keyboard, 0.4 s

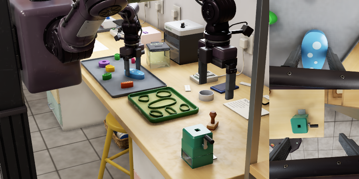R 198 450 1051, 0 100 0, 42 0 -91, 110. L -36 686 1820, 0 100 0, 73 0 68, 54. Base. Camera 713, -2 39 92, 100 4 0

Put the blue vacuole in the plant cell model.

L> r11 x10
